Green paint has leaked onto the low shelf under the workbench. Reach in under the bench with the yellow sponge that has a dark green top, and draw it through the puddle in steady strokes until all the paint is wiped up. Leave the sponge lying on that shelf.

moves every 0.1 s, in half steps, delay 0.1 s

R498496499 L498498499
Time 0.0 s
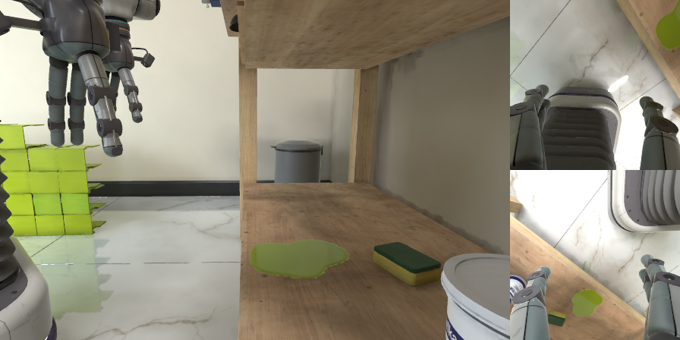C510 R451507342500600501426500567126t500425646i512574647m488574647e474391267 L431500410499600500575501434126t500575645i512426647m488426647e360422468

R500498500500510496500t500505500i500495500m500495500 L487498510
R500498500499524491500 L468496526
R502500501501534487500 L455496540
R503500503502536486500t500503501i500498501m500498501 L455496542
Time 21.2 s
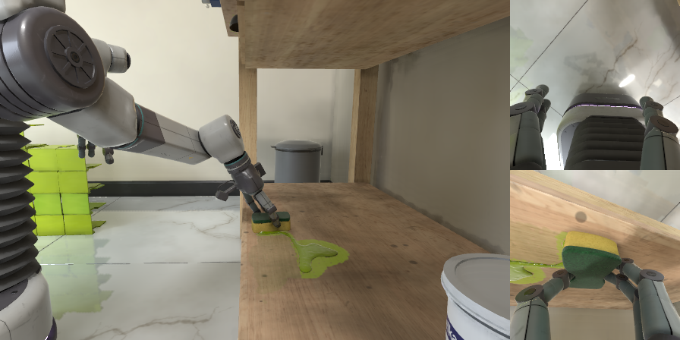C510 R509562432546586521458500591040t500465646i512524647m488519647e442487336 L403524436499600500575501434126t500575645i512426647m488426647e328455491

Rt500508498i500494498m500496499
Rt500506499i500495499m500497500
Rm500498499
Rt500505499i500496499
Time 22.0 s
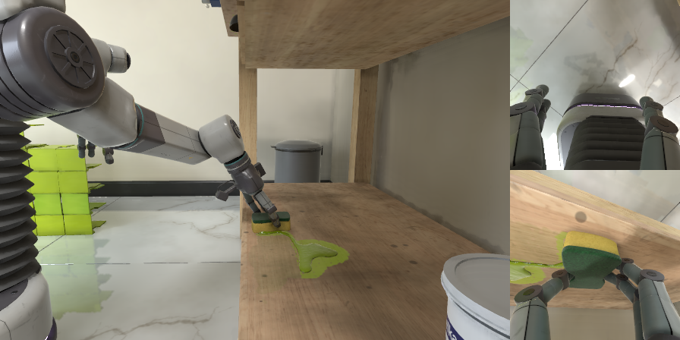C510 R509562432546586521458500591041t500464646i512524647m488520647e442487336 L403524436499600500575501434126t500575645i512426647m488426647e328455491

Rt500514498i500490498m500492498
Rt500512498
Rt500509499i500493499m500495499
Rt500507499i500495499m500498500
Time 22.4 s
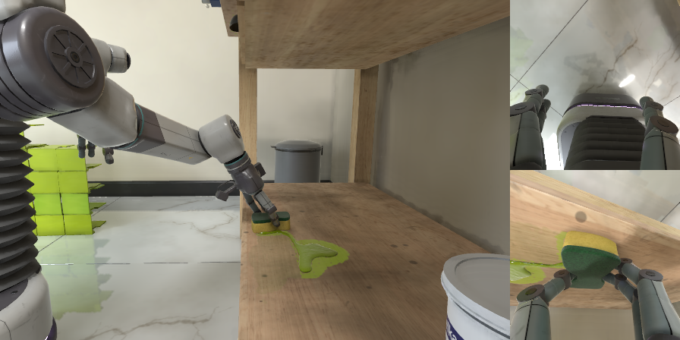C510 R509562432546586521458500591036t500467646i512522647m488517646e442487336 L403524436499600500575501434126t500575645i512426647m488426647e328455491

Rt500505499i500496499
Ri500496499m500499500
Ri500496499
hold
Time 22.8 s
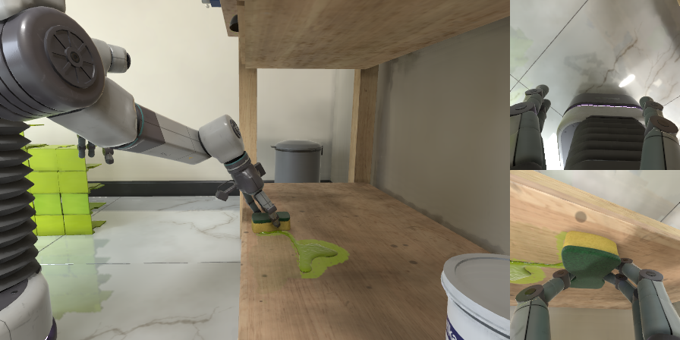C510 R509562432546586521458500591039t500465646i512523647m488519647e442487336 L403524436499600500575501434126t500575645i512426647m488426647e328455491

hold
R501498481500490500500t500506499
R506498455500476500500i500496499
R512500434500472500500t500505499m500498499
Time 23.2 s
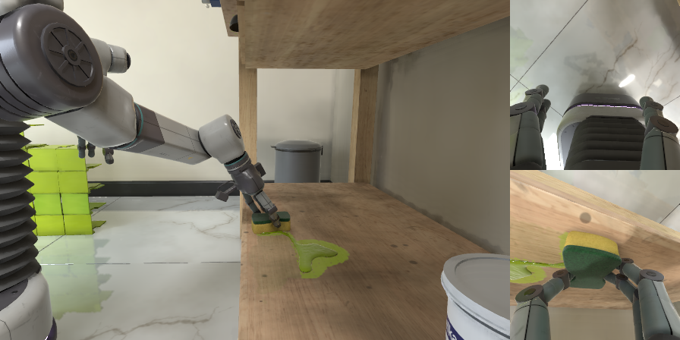C510 R509562430545586523454500589040t500465646i512524647m488519647e442487334 L403524436499600500575501434126t500575645i512426647m488426647e328455491

R518502430500480500500
R521502428500490500500
R523500427t500508499i500493499m500495499
R522500431500498500500t500512498i500490498m500492498
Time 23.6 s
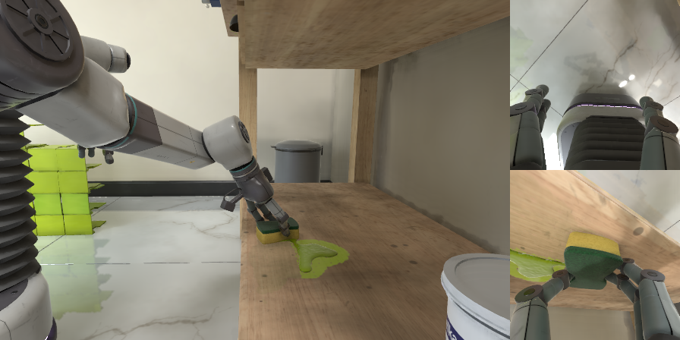C510 R513562415542586529443500582042t500465646i512526647m488521647e446484316 L403524436499600500575501434126t500575645i512426647m488426647e328455491

R519500432t500513498i500489497m500491498
R512498429
R508498428t500508499i500492498m500494499
R504498428t500505499i500494499m500496499
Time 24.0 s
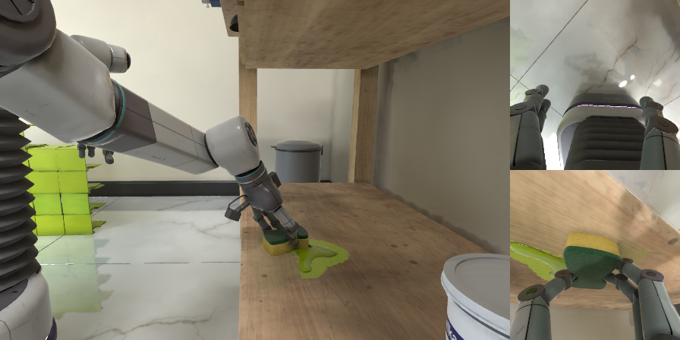C510 R516562403542586529443500582035t500468645i512523647m488518647e447481307 L403524436499600500575501434126t500575645i512426647m488426647e328455491

R502500432t500504499i500495499m500497499
R502500432t500504499i500495499m500497499
R503498430t500504499i500495499m500497499
R503498430i500495499m500497499
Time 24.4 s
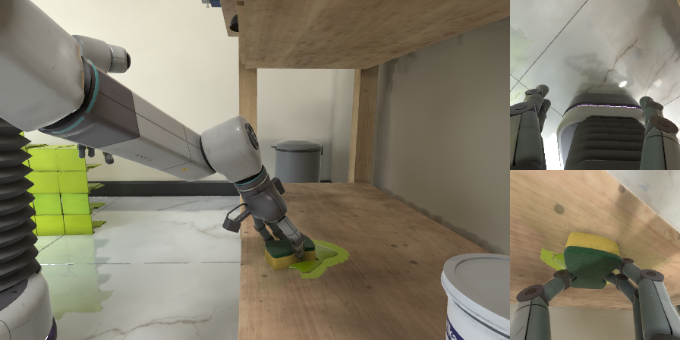C510 R516562387542586529443500582039t500466646i512525647m488520647e446474293 L403524436499600500575501434126t500575645i512426647m488426647e328455491

R504498432t500504500i500495499
R505500429i500495499m500497500
R504498426
R504492437500508500500t500507499i500494499m500496499
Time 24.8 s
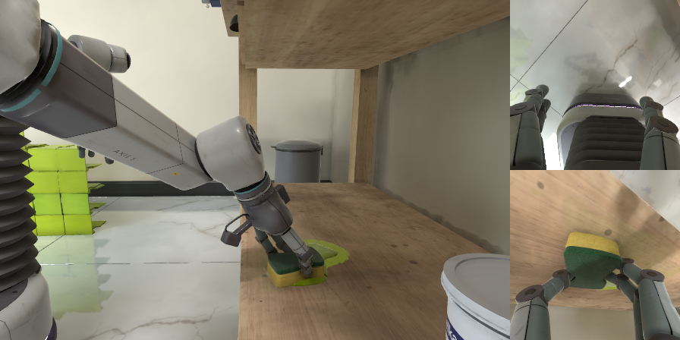C510 R517562375542586529443500582042t500464646i512525647m488521647e446470286 L403524436499600500575501434126t500575645i512426647m488426647e328455491

R505484457500520500500
R512482449500532500500
R521488422500536500500
R521502416500538500500
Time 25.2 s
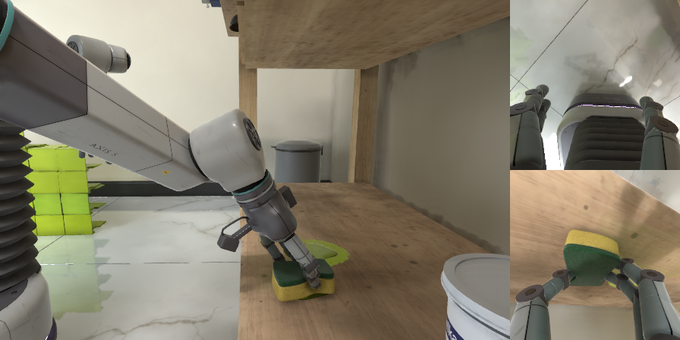C510 R520560360546586521459499591041t500464646i512525648m488520647e439466280 L403524436499600500575501434126t500575645i512426647m488426647e328455491

R516516440498538499500
R512516487498538499500
R510506539498536499500t500506499
R511500569500530500500e489562591
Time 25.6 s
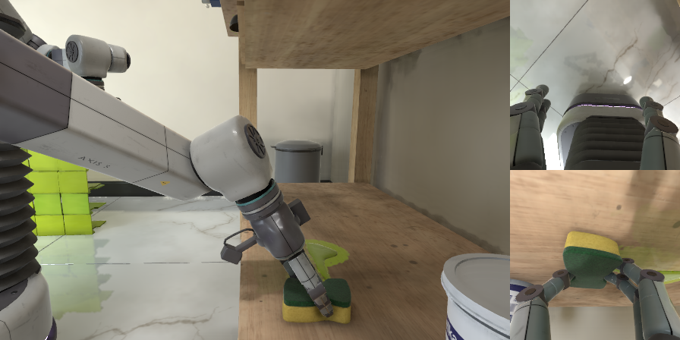C510 R523562354550586509482500598041t500465646i512525648m488520647e434470284 L403524436499600500575501434126t500575645i512426647m488426647e328455491

R513498583500522500500e503554592
R518498583500512500500t500509499i500493498m500495499
R519500581t500511498i500492498m500494499
R515502575t500512498
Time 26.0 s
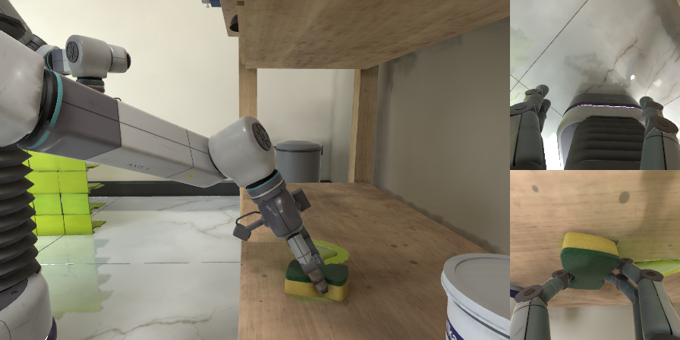C510 R527563371551586502496500600040t500464646i512523647m488518646e435481303 L403524436499600500575501434126t500575645i512426647m488426647e328455491

R509500573
R505498573t500510499i500495499m500497499
R501498576t500508499i500496499m500498499
R497498576t500507499i500497499
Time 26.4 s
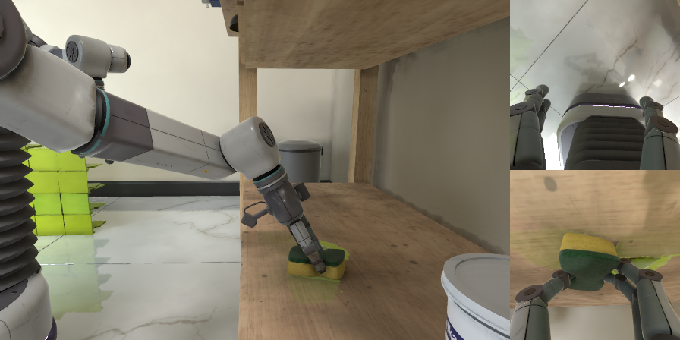C510 R529563386551586502496501600038t500465646i512522647m488517646e439485315 L403524436499600500575501434126t500575645i512426647m488426647e328455491

R494498578t500506499m500499500
R493498575i500497499
R492496577
R494498573t500509499i500495499m500497499
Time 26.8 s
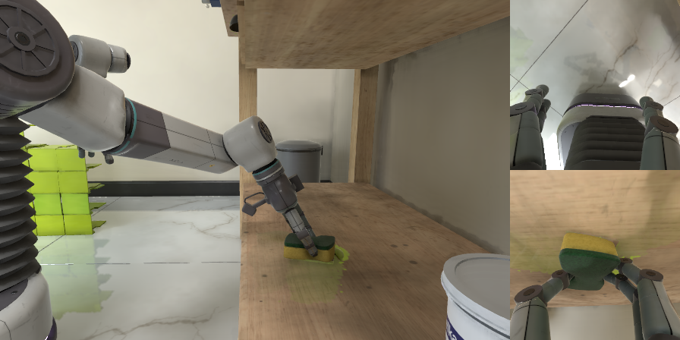C510 R528563401551586502496501600040t500464646i512523647m488519647e441487327 L403524436499600500575501434126t500575645i512426647m488426647e328455491

R493498575t500511499i500494499m500495499
R495498571t500512498i500493498
R495498569
R497492559502492501500t500509499i500494499m500496499
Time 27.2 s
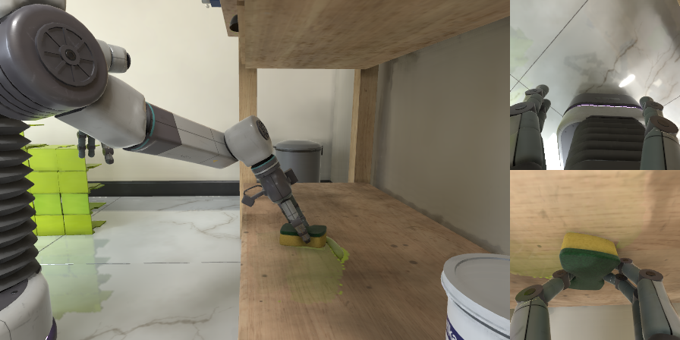C510 R527563416551586502495501600038t500465646i512522647m488518647e443487339 L403524436499600500575501434126t500575645i512426647m488426647e328455491

R500482541500480500500t500507499i500496499m500497499
R503478546500468500500t500506499m500498499
R506482574503464499500i500496499
R508498577503464499500t500505499i500496499m500498499
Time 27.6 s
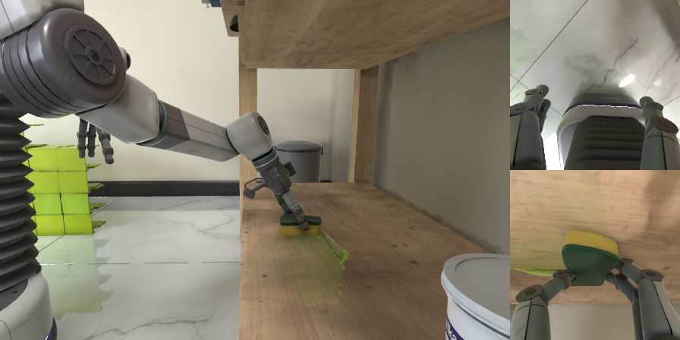C510 R527560426550586510479501598039t500465646i512524647m488518647e446486341 L403524436499600500575501434126t500575645i512426647m488426647e328455491

R506514554500464500500
R505516526500470500500m500498500
R501506507
Rt500510499i500492498m500495499
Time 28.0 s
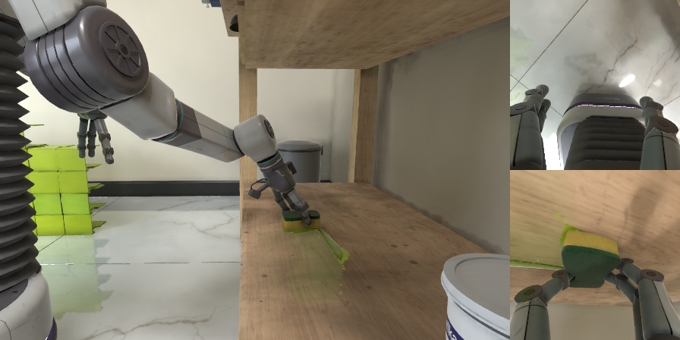C510 R528562436547586521459501591041t500464646i512524647m488519647e451484346 L403524436499600500575501434126t500575645i512426647m488426647e328455491

Rt500513498i500491498m500493498
hold
Rt500511498
Rt500509499i500494499m500496499
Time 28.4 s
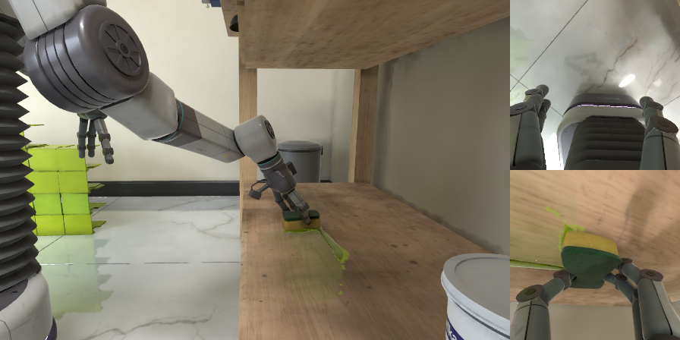C510 R528562436547586521458500591037t500466646i512523647m488517646e451484345 L403524436499600500575501434126t500575645i512426647m488426647e328455491

Rt500507499i500495499m500498499
Rt500506499i500496499m500498500
Rt500505499i500496499m500499500
hold
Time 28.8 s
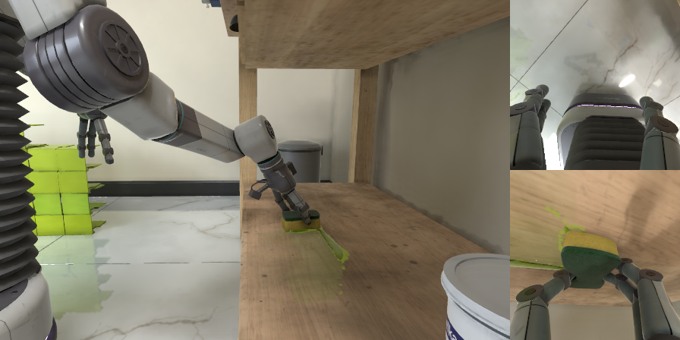C510 R528562436547586521458500591039t500465646i512523647m488518647e451484345 L403524436499600500575501434126t500575645i512426647m488426647e328455491

Ri500496499
R499500491500496500500
R502502464500484500500
R508502438499474502500t500508499i500494499m500497499
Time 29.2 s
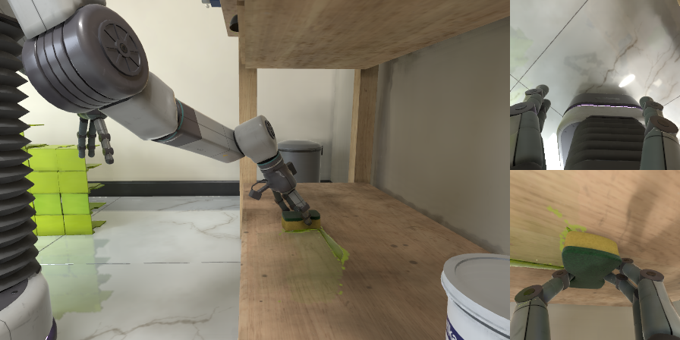C510 R528562435546586522456500590040t500464646i512524647m488519647e452484345 L403524436499600500575501434126t500575645i512426647m488426647e328455491

R517502421499476502500t500509499m500495499
R523500418500484500500i500492498
R522500420t500507499i500493498m500495499
R521500422t500506499m500496499
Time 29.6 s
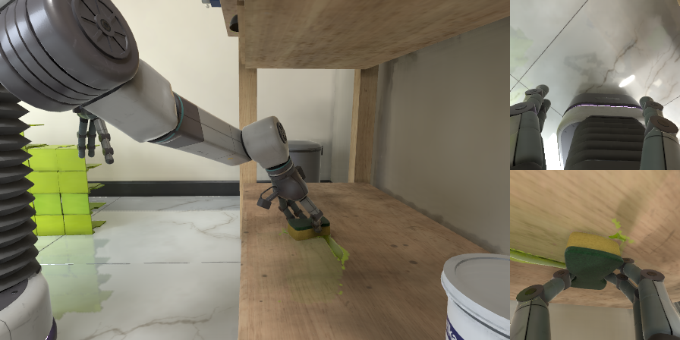C510 R531562421542586529443500582039t500466646i512525647m488520647e454483329 L403524436499600500575501434126t500575645i512426647m488426647e328455491

R520500426t500505499i500494499
R517500427499504502500m500497499
R510502428499518502500t500504499i500495499
R505502429500526500500
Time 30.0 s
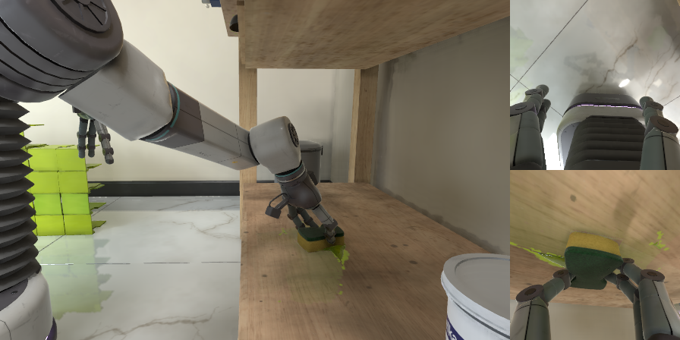C510 R535562407542586529444500583040t500466646i512525648m488521647e456481318 L403524436499600500575501434126t500575645i512426647m488426647e328455491

R504500426500520500500
R506498422498510499500t500507499i500492498m500495499
R505500418t500510499i500490498m500492498
R503500424t500511498
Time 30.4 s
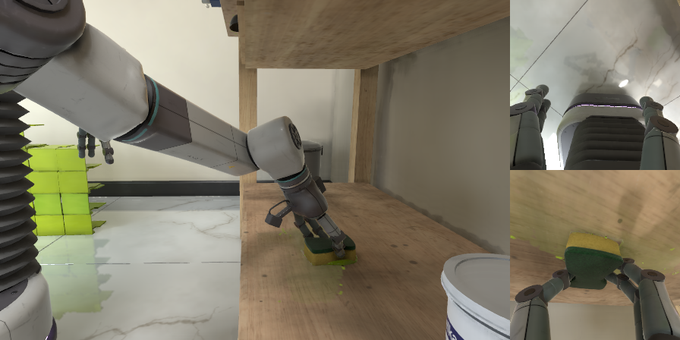C510 R536562392546586524454500589041t500465646i512526647m488521647e452480309 L403524436499600500575501434126t500575645i512426647m488426647e328455491

R501500423
R501498423t500507499i500493498m500495499
R501498423t500505499m500496499e490480457
R502494427499504502500t500504500i500495499
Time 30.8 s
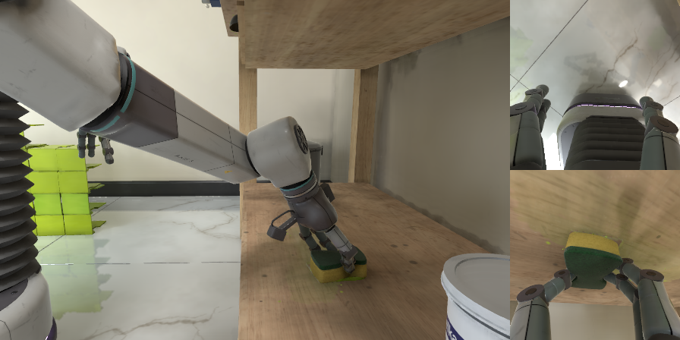C510 R537562376546586523454500589038t500467646i512524647m488519647e450475296 L403524436499600500575501434126t500575645i512426647m488426647e328455491

R503486445499512502500m500497499
R509480452500518500500t500504499
R515482431500522500500t500505499i500495499m500498500
R519492412498524499500t500505499
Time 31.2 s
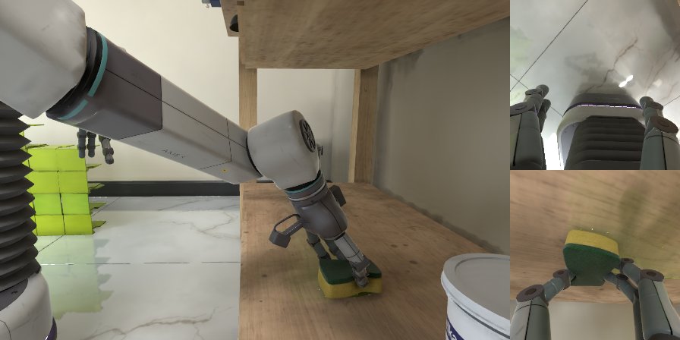C510 R539560363547586519464499593041t500464646i512525647m488519647e447472290 L403524436499600500575501434126t500575645i512426647m488426647e328455491

R518506425498524499500
R510516465500524500500
R508512516500528500500
R507504552498526499500i500495499
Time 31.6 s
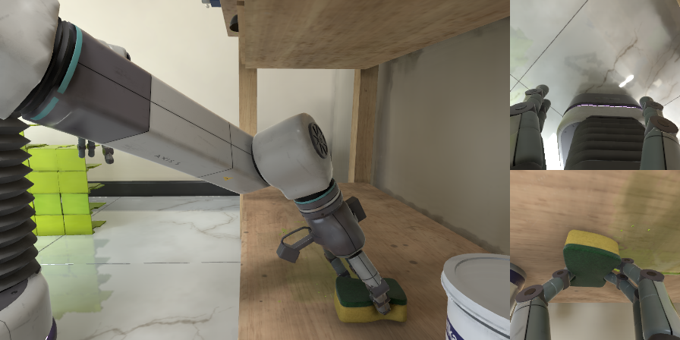C510 R542562355550586510481500598041t500464646i512525647m488520647e444474293 L403524436499600500575501434126t500575645i512426647m488426647e328455491

R509500573498516499500
R511498574t500510498i500493498m500495498
R515496573t500512498i500491498m500493498
R514500571t500513498
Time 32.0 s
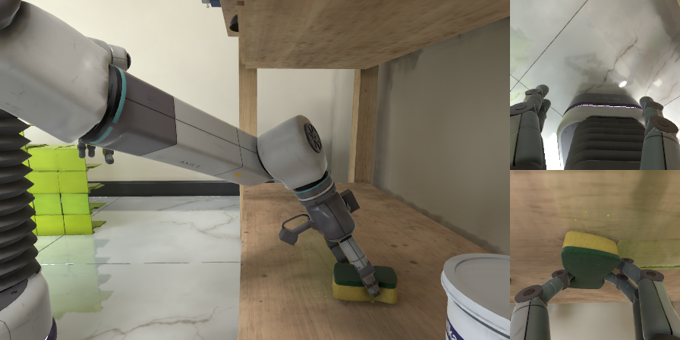C510 R545562369550586505489501599040t500464646i512524647m488519647e447480306 L403524435499600500575501434126t500575645i512426647m488426647e328455491

R513500568t500511498
R508500570503496499500t500509499i500494499m500496499
R501500572502482501500t500507499i500496499m500498499
R495500569500472500500t500506499i500497499
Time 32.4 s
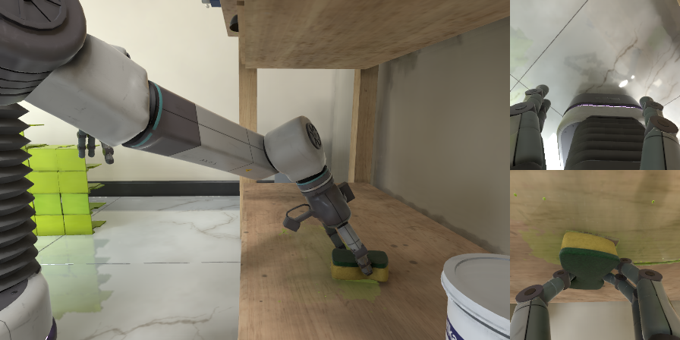C510 R547563381551586507487500599037t500465646i512522647m488517646e450482314 L403524436499600500575501434126t500575645i512426647m488426647e328455491

R494500569500470500500m500499500
R493500571502476501500t500506499i500497499
R493500571
R493498575t500509499i500495499m500497499
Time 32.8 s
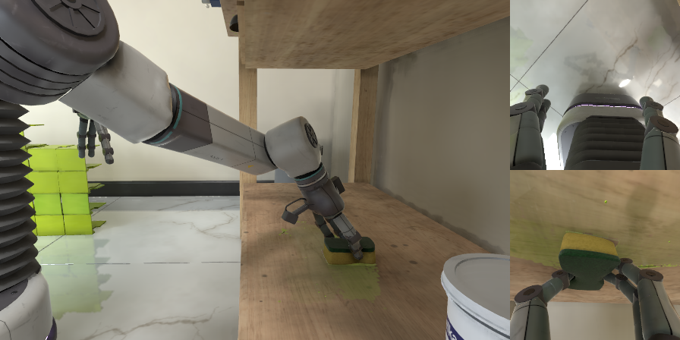C510 R546563398548586516469500595040t500464646i512523647m488519647e455482322 L403524436499600500575501434126t500575645i512426647m488426647e328455491

R495496571500498500500t500511499i500494499m500495499
R498496568t500512498i500493498
R497496566t500511499
R494496569t500508499i500495499m500497499
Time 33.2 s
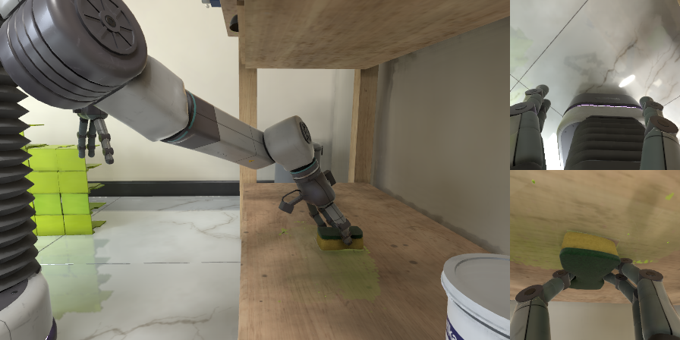C510 R545562412548586516468501595038t500465646i512522647m488518647e457482334 L403524436499600500575501434126t500575645i512426647m488426647e328455491

R494498569t500507499i500496499
R495498571t500506499m500498499
R497498570t500506499i500497499
R498498568t500506500m500499500
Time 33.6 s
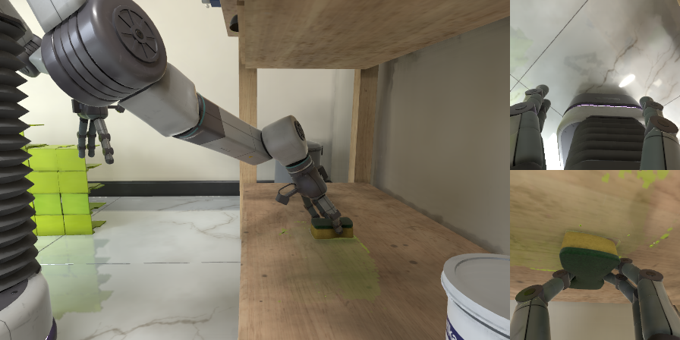C510 R545562427548586516468501595039t500464646i512523647m488518646e458481347 L403524436499600500575501434126t500575645i512426647m488426647e328455491

R496498568t500506499m500498500
R496498557t500509499i500494499m500497499
R495498533t500512498i500492498m500494498
R497498512t500513498
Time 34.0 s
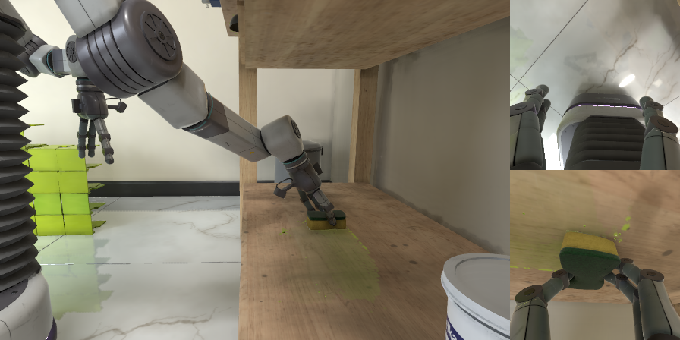C510 R544562438548586516468501595040t500464646i512523647m488518646e460478358 L403524436499600500575501434126t500575645i512426647m488426647e328455491

Rt500512498
Rt500509499i500495499m500496500
Rt500508499m500497500
Rt500507499i500496499m500498500
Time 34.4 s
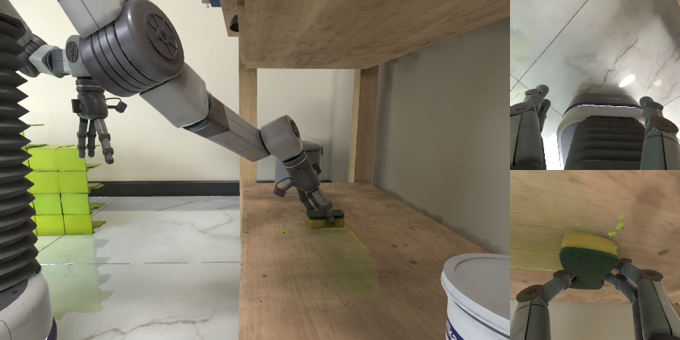C510 R544562438548586516468501595038t500465646i512522647m488518647e460478358 L403524436499600500575501434126t500575645i512426647m488426647e328455491

Rt500507499i500496499
Rt500506499i500497499m500498499
Rm500499499
Rt500506499
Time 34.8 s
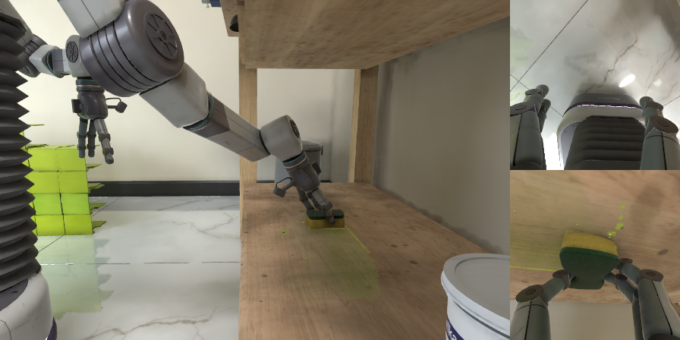C510 R544562438548586516468501595040t500464646i512523647m488519646e460478358 L403524436499600500575501434126t500575645i512426647m488426647e328455491

Rm500498500
Rt500509499i500494499m500496499
Rt500513498i500492498m500493498
Ri500491498
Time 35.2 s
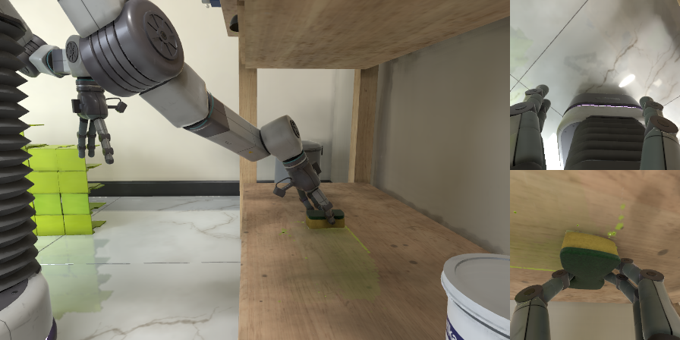C510 R544562438548586516468501595039t500464646i512523647m488519646e460478358 L403524436499600500575501434126t500575645i512426647m488426647e328455491

hold
Rt500509498i500494498m500496499
Rt500507499i500496499m500498500
Rt500506499
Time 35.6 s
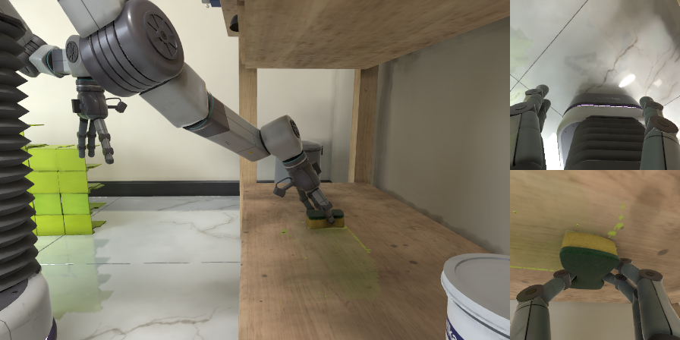C510 R544562438548586516468501595037t500466646i512522646m488517646e460478358 L403524436499600500575501434126t500575645i512426647m488426647e328455491

Rt500505499i500497499m500499500
Ri500497500
hold
hold
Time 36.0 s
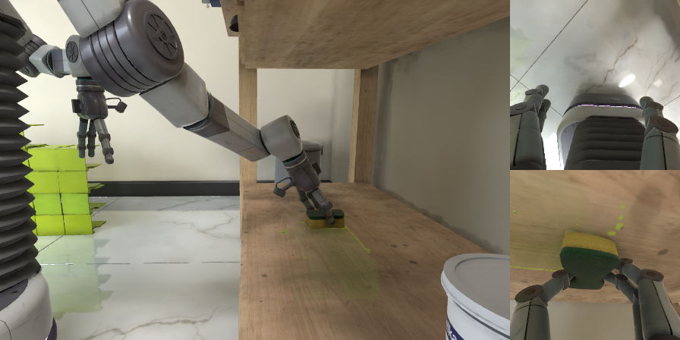C510 R544562438548586516468501595040t500464646i512523647m488519647e460478358 L403524436499600500575501434126t500575645i512426647m488426647e328455491

Rt500509499i500494498m500496499
Rt500510499
hold
hold
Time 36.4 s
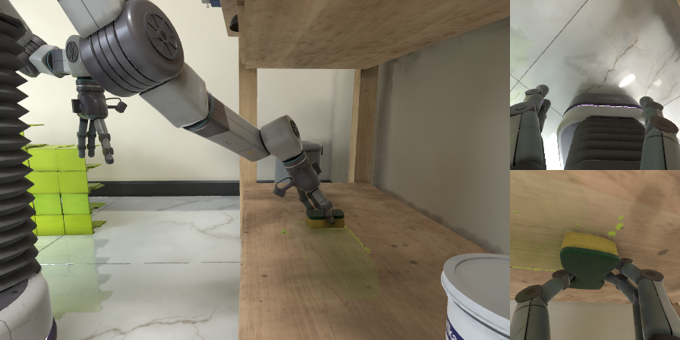C510 R544562438548586516468501595039t500465646i512523647m488519646e460478358 L403524436499600500575501434126t500575645i512426647m488426647e328455491

Rt500508499i500495499
Rt500507499i500496499m500497499
Rt500506499
Rm500498500
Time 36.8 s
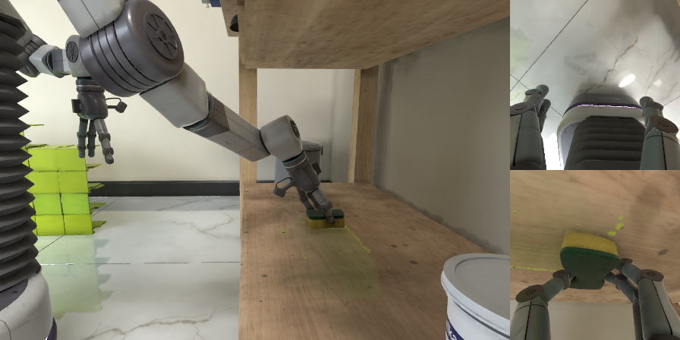C510 R544562438548586516468501595039t500465646i512523647m488519646e460478358 L403524436499600500575501434126t500575645i512426647m488426647e328455491

Ri500496500
Rt500508499i500495499m500497499
Rt500510499i500494499m500495499
hold
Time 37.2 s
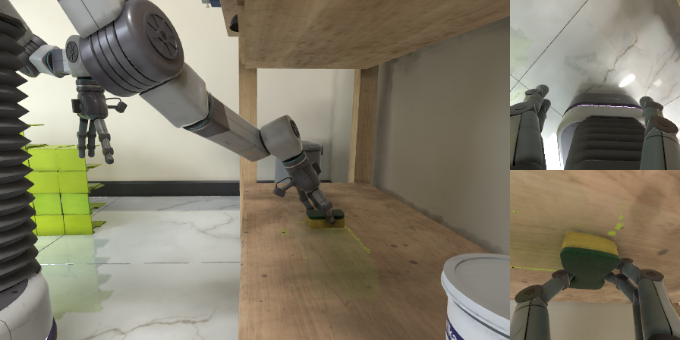C510 R544562438548586516468501595040t500464646i512524647m488519647e460478358 L403524436499600500575501434126t500575645i512426647m488426647e328455491

hold
Rt500508499m500497499
Rt500507499i500495499
Rt500506499i500496499m500498499
